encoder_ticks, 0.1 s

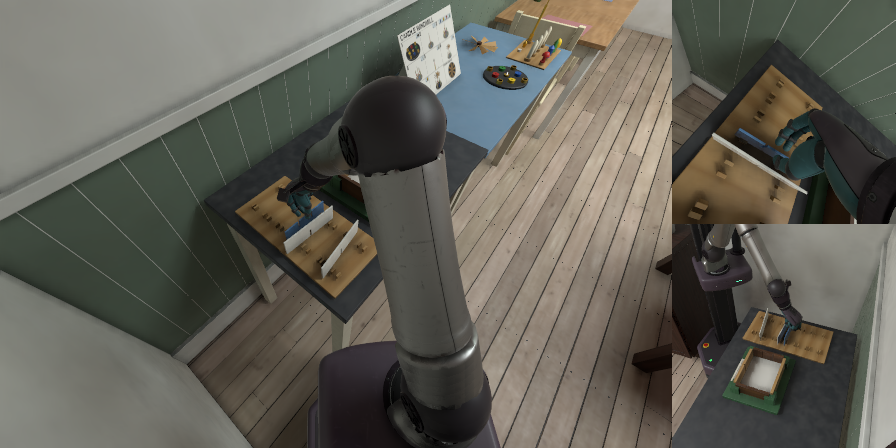R joints -24 37 -5 98 33 26 -52, 527 221 78, -15 -14 -98, 69 70 -20, 13, tips 15 33 124, 24 61 125, 6 61 125, -10 41 66, -21 39 60. Torso joints 705. Camera 15 152 731, 58 -2 -81, -4 -100 0
1770,2465,1989,3165,2419,2338,1461,13,15,33,124,24,61,125,6,61,125,-10,41,66,-21,39,60,705

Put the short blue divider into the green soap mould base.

1780,2481,2002,3167,2427,2319,1448,13,15,33,125,24,61,125,6,61,125,-10,40,65,-21,39,60,705
